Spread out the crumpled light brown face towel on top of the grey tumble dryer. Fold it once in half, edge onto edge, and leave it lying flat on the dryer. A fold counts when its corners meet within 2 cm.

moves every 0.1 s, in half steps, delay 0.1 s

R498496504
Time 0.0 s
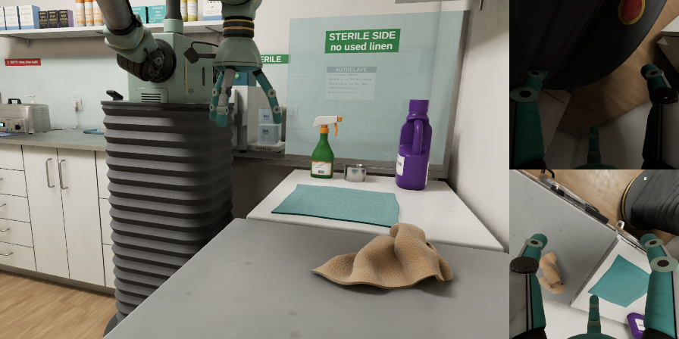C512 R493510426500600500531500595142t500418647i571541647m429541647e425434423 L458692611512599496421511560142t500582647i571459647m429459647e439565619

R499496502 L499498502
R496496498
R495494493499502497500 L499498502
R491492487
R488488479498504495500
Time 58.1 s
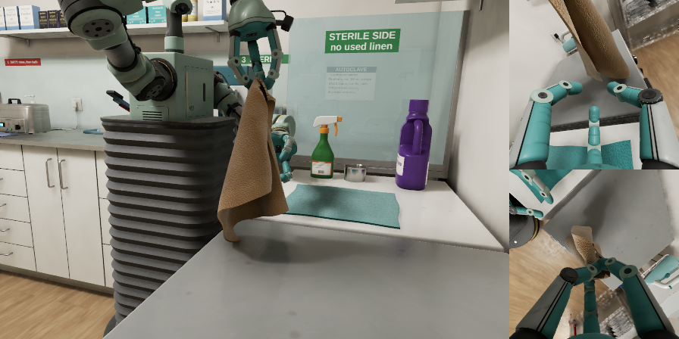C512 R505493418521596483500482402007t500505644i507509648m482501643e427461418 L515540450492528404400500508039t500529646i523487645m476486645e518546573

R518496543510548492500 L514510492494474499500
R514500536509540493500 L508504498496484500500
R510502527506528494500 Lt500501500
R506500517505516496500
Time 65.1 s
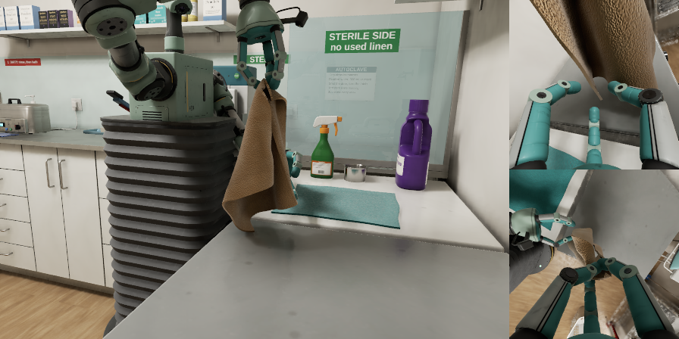C512 R509493425522596483468491406007t500505644i507509648m482502643e432460419 L520548437509524403400500490047t500532647i527484646m473484646e503553563

L505508456e520452463
L502504473e514464476
L500500488e508480486
Le504492493
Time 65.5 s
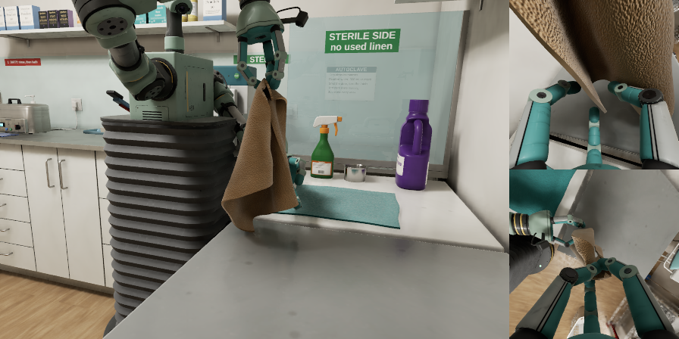C512 R509493425522596483468491406007t500505644i507509648m482502643e432460419 L521549430509524403400500490047t500532647i527484646m473484646e506546556

hold
hold
hold
Lt500495500i496502500m504502500
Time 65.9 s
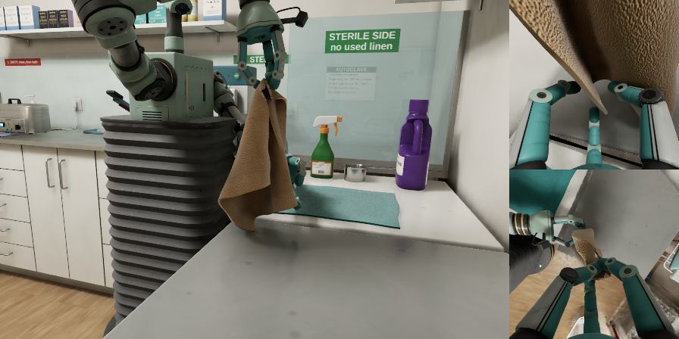C512 R509493425522596483468491406007t500505644i507509648m482502643e432460419 L521550430509524403400500490047t500532647i527484646m473484646e506545556

hold
Lt500495500i496502500m504502500
Lt500495500i496502500m504502500
Lt500495500i496502500m504502500
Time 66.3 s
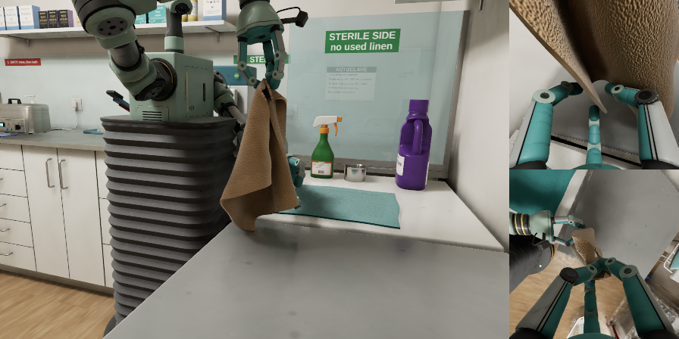C512 R509493425522596483468491406007t500505644i507509648m482502643e432460419 L521550430509524403400500490037t500526647i523487646m477486647e506545556

Lt500495500i496502500m504502500
Lt500495500i496502500m504503500
Lt500495500i496502500m504503500
Lt500495500i496502500m504503500
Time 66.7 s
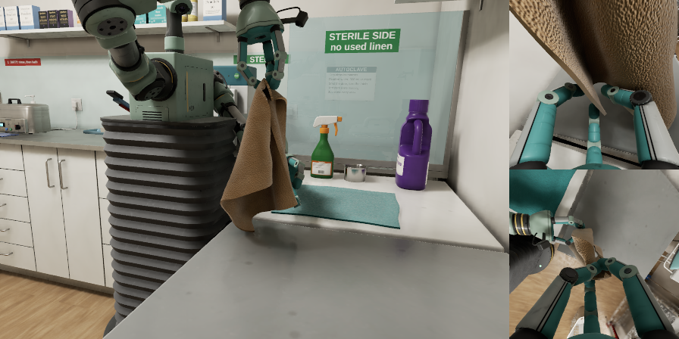C512 R509493425522596483468491406007t500505644i507509648m482502643e432460419 L521550430509524403400500490026t500520647i518489646m481489647e506545556

Lt500495500i496503500m504502500
Lt500495500i496503500m505502500
Lt500495500i496503500m505502500
Lt500495500i496502500m505503500
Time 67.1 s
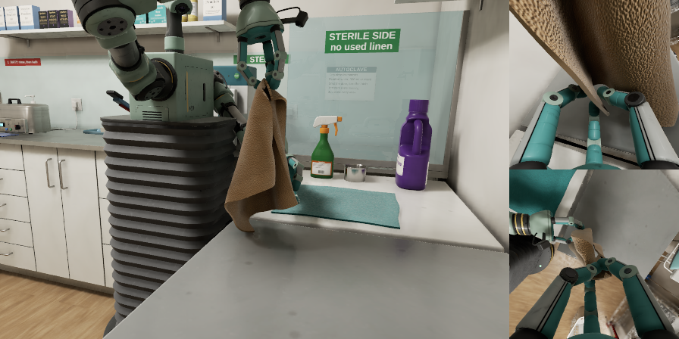C512 R509493425522596483468491406007t500505644i507509648m482502643e432460419 L521550430509524403400500490014t500513647i514492647m486492647e506545556

Lt500495500i496502500m505503500
Lt500495500i496503500m505503500
Lt500494499i495504499m506504499
Lt500498499i494504499m506505499
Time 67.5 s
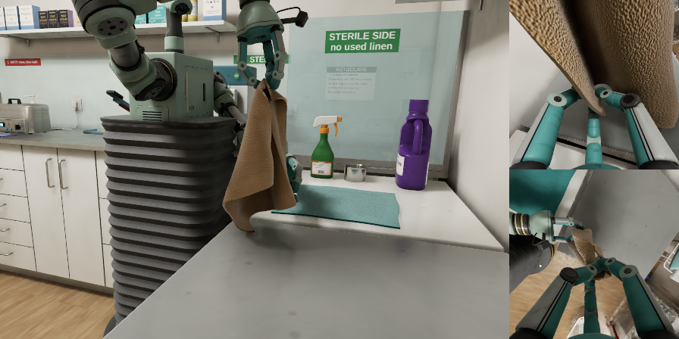C512 R509493425522596483468491406007t500505644i507509648m482501643e432460419 L521549430509524403400500490008t500510648i511493648m490493648e506545556

Li494505499m507505499
Li498502498m507506498
Lt500494497i495504497m506505496
Lt500485493i485509491m515510489
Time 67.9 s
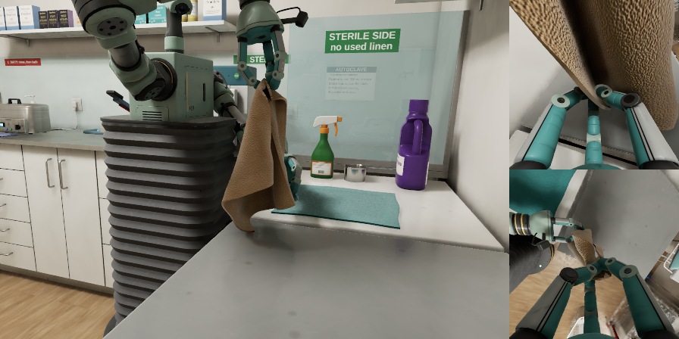C512 R509493425522596483468491406007t500505644i507509648m482501643e432460419 L521549430509524403400500490004t500512648i509494648m494495649e506545556

Lt500478488i477515483m524515481
Lt500475484i473517478m527518476
Lt500475485m526518477
hold
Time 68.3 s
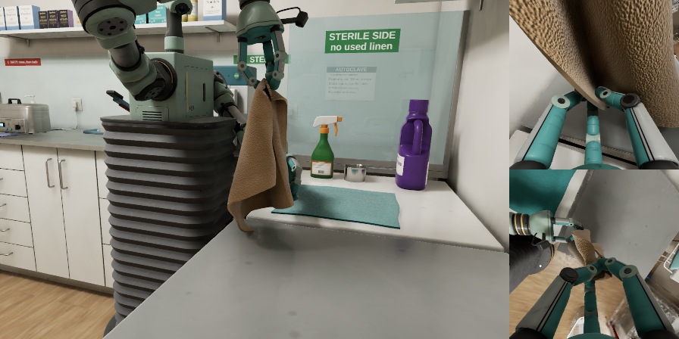C512 R509493425522596483468491406007t500505644i507509648m482501643e432460419 L521549430509524403400500490001t500510647i506494647m496495647e506545556

Lt500476485
hold
hold
hold
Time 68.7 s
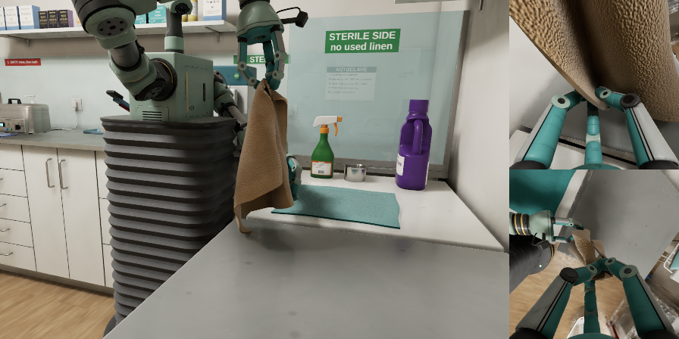C512 R509493425522596483468491406007t500505644i507509648m482501643e432460419 L521549430509524403400500490001t500510647i506494647m496495647e506545556

hold
hold
hold
hold
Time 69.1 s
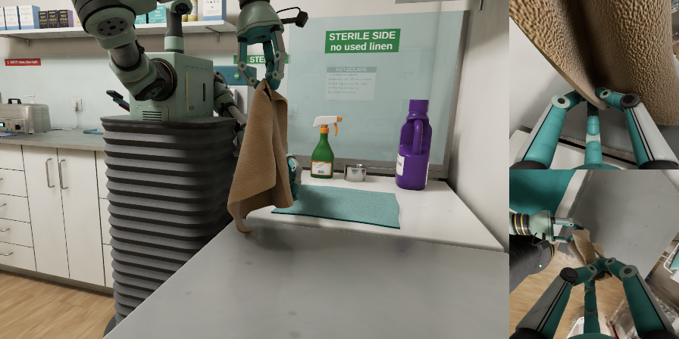C512 R509493425522596483468491406007t500505644i507509648m482501643e432460419 L521549430509524403400500490001t500510647i506494647m496495647e506545556

hold
hold
hold
hold
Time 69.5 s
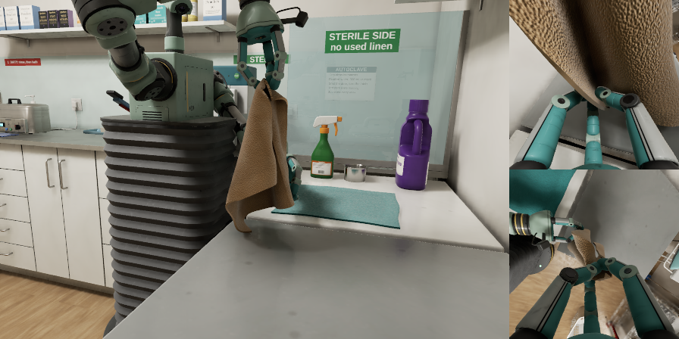C512 R509493425522596483468491406007t500505644i507509648m482501643e432460419 L521549430509524403400500490001t500510647i506494647m496495647e506545556

hold
hold
hold
hold
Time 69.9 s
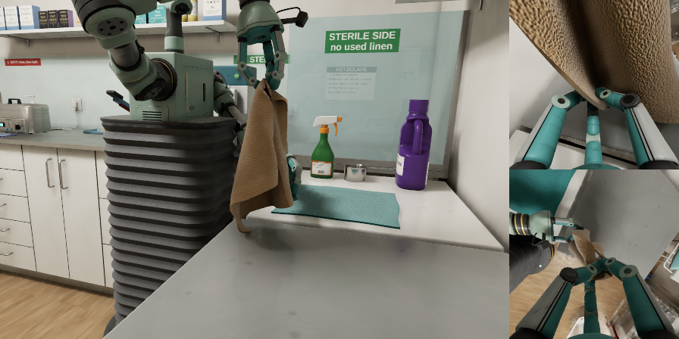C512 R509493425522596483468491406007t500505644i507509648m482501643e432460419 L521549430509524403400500490001t500510647i506494647m496495647e506545556

R499496502 L501496503
R504494489497494501500 L514488504503498499500
R510494471495486501500 L535478504
R522494448492474502500 L560464505504498500500
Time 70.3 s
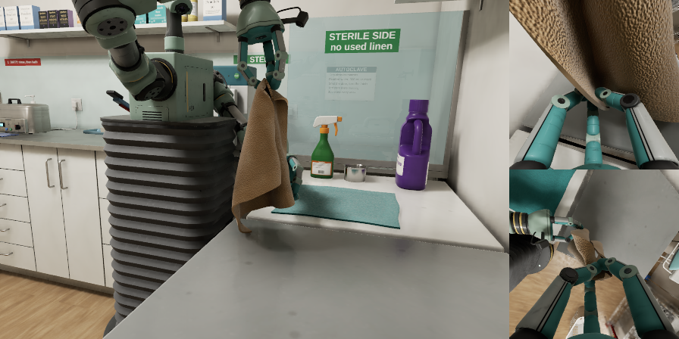C512 R509493424522596483470490405007t500505644i507509648m482501643e432460419 L522549430510525404401500490001t500510647i506494647m496495647e507545556

R529494431489466503500 L578452507506498501500
R531496416486460503500 L580440503509498501500e562412490
R528494410485460505500 L568430499511498502500
R521496406485464505500 L553424497511498502500
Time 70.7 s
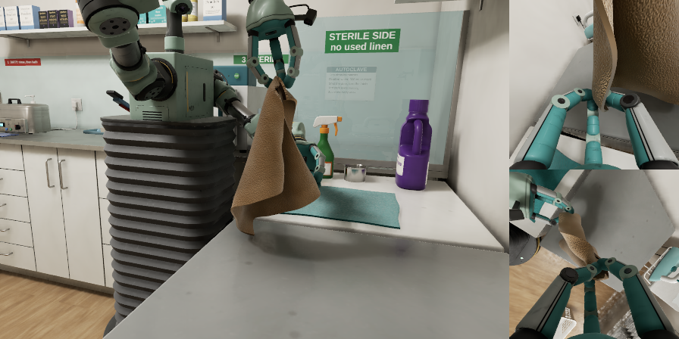C512 R514493412523596482489484402007t500505644i507509648m482501643e434460419 L535542430511529405401500489001t500510647i506494647m496495647e515536556

R518498404486468503500 L541420494509498501500
R519506402486472503500 L532416493509498501500
R523512402486474501500 L527412490507498500500
R531524405485474502500 L522406490509498501500
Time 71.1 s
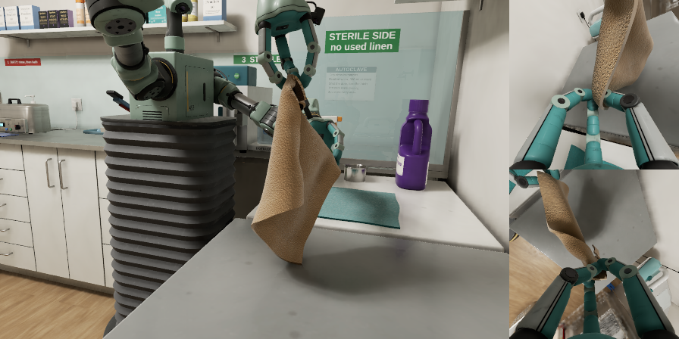C512 R518493394524595479508477403007t500505644i507509648m482501643e437459419 L542529428512534407401500488000t500510647i506494647m496495647e521522552

R538536409486476503500 L520406493
R542542422486478503500 L513406494506498501500
R543542439489480503500 L508414495506498501500
R538536460490482501500 L502428497
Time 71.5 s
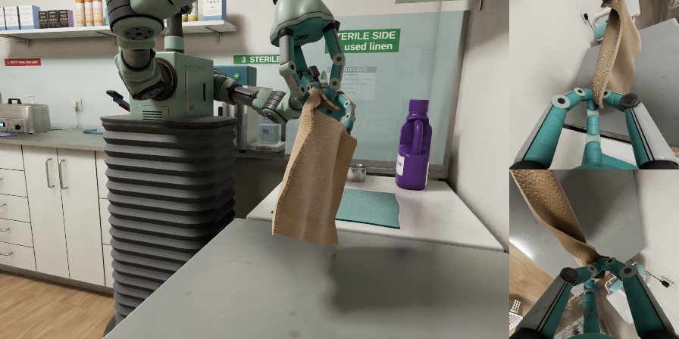C512 R525500379525594476522470407007t500505644i507509648m482500643e445461421 L546514426512538408401500487000t500510647i506494647m496495647e522508548

R530526476493486500500 L497442501504500500500
R516514489 L496464502
R507504497 L497480505
hold
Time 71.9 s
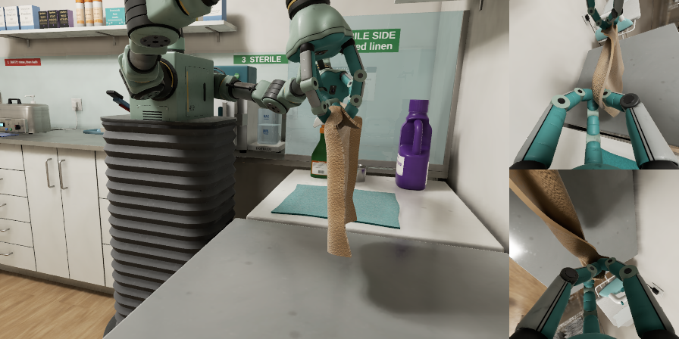C512 R530505374527593475529467410007t500505644i507509648m482500643e453464422 L546505425512541410401500487000t500510647i506494647m496495647e522500545

hold
hold
hold
hold
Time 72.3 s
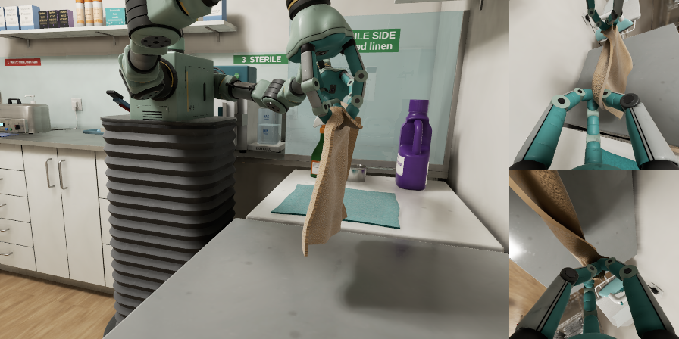C512 R530505374527593475529467410007t500505644i507509648m482500643e453464422 L546505425512541410401500486000t500510647i506494647m496495647e522499545

hold
hold
hold
hold
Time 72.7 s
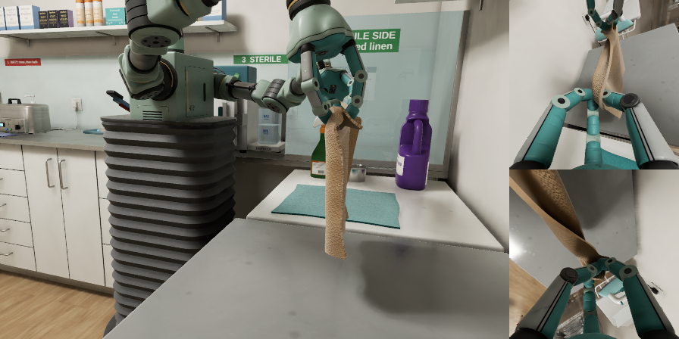C512 R530505374527593475529467410007t500505644i507509648m482500643e453464422 L546505425512541410401500486000t500510647i506494647m496495647e522499545

hold
hold
hold
hold
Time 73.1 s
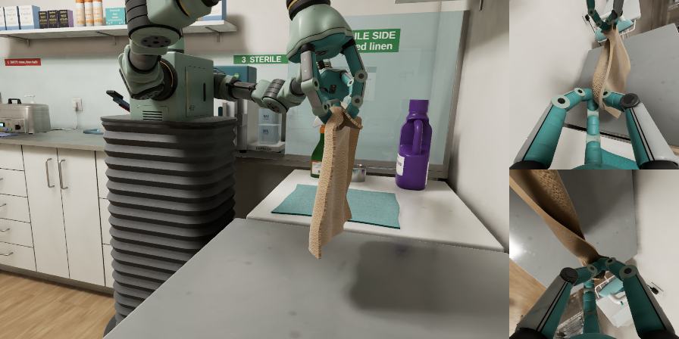C512 R530505374527593475529467410007t500505644i507509648m482500643e453464422 L546505425512541410401500486000t500510647i506494647m496495647e522499545

hold
hold
hold
hold
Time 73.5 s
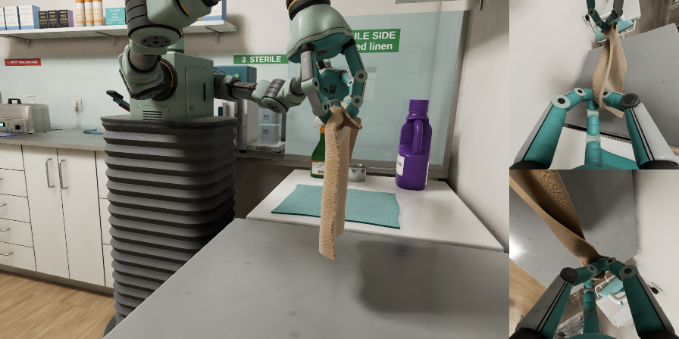C512 R530505374527593475529467410007t500505644i507509648m482500643e453464422 L546505425512541410401500486000t500510647i506494647m496495647e522499545

hold
hold
hold
hold
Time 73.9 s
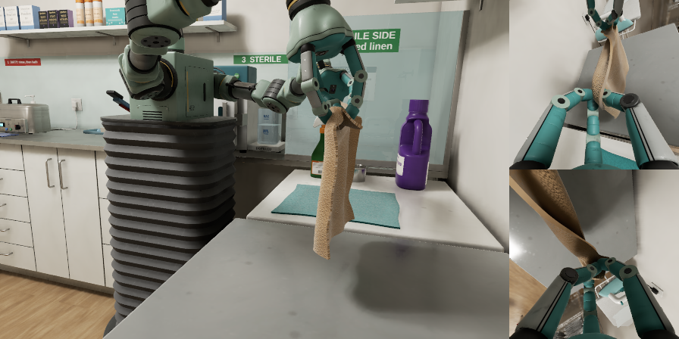C512 R530505374527593475529467410007t500505644i507509648m482500643e453464422 L546505425512541410401500486000t500510647i506494647m496495647e522499545

hold
hold
hold
hold
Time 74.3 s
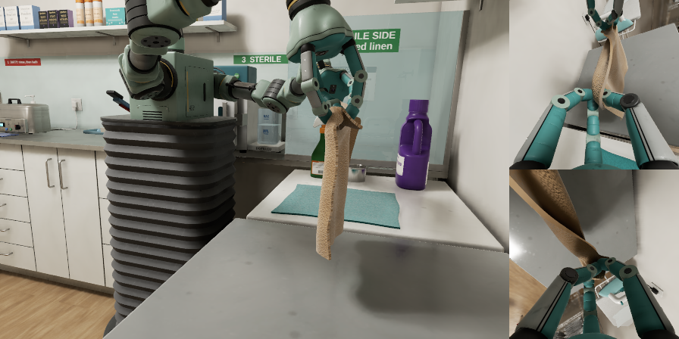C512 R530505374527593475529467410007t500505644i507509648m482500643e453464422 L546505425512541410401500486000t500510647i506494647m496495647e522499545

hold
hold
hold
hold
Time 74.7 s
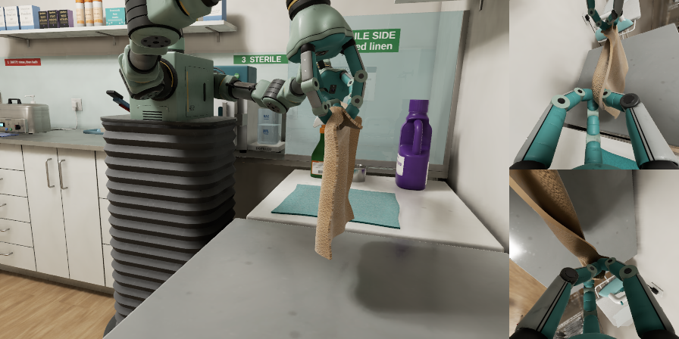C512 R530505374527593475529467410007t500505644i507509648m482500643e453464422 L546505425512541410401500486000t500510647i506494647m496495647e522499545

hold
hold
hold
R495514504 L496512507500504496500
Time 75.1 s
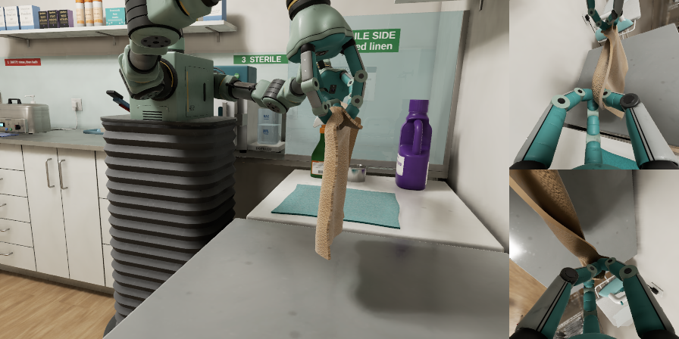C512 R530505374527593475529467410007t500505644i507509648m482500643e453464422 L546505425512541410401500486000t500510647i506494647m496495647e522499545

R492532505501502498500 L493532508500508488500e501518503
R486558508502504497500 L488558509502516480500
R479572508503506495500 L479570511504522474500
R464574514503504495500 L466572517503528467500
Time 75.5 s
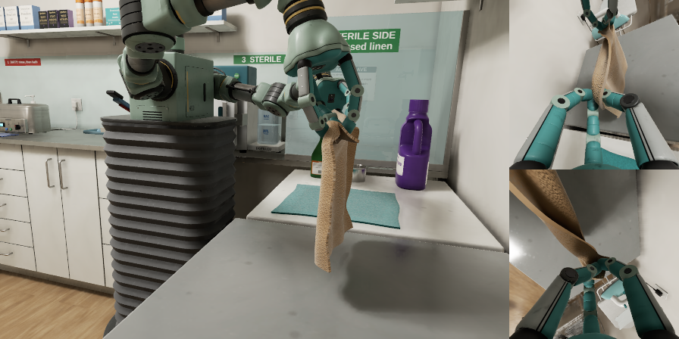C512 R529511374528593475528467410007t500505644i507509648m482500643e451467421 L546511426510541409401507492000t500510647i506494647m496495647e522502546

R450568517506502494500 L450568521504532463500
R432558525509500493500 L433560527504536458500
R418554528510498492500 L418552533505538456500
R409550532510498492500 L410550535505538456500
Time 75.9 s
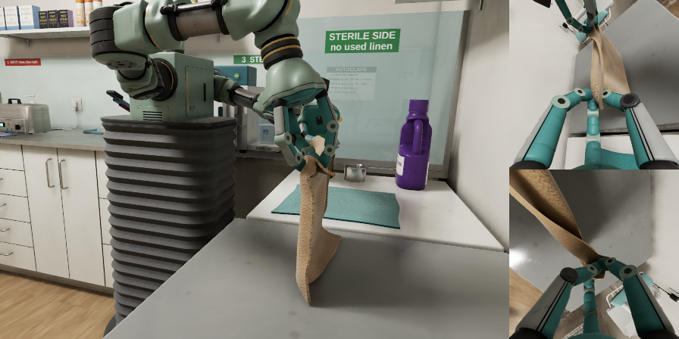C512 R521523377530593478526470408007t500505644i507509648m482500643e439475416 L537523428502542409405529511000t500510647i506494647m496495647e523511550

R406552533509498493500 L407550535505538456500
R409554532509498493500 L411554533506536459500
R415558529509498493500 L416556532505534461500
R418562528510496494500 L420560529505532464500
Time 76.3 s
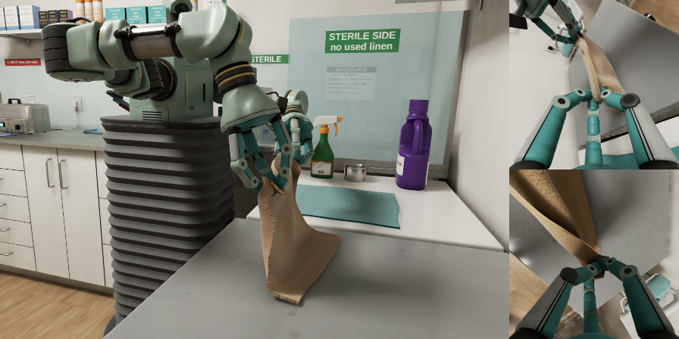C512 R506533382535592483526473407007t500505644i507509648m482500643e420482414 L522533433494545411420551531000t500510647i505494646m496496647e525519555

R421564527510496494500 L422564530504532465500e497524512
R421566527512498495500 L422566530506530466500
R422568526510498494500 L423566528505530468500
R422570526509498496500 L423568528505528468500
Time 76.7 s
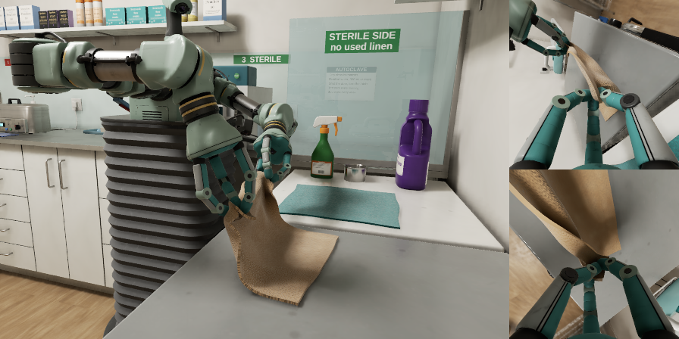C512 R493544386538592489526478406007t500505644i507509648m482500643e405488415 L508544438488549414439565546000t500510647i505494646m495496647e524524558

R425570525509498496500 L426568526503528467500
R431564522509498496500 L434566526503524472500
R441558521509498496500 L440560523503522476500
R453548516508498498500 L454548519503516483500
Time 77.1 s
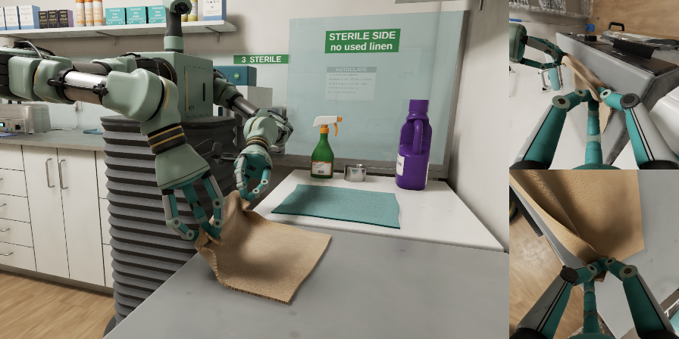C512 R481557390540591494527482405007t500505644i507509648m482500643e393491418 L496557442484554417460573555000t500510647i505494646m495496647e522529559

R465536512 L464534514503512488500
R479520508 L479518511
L489506507500504496500
hold
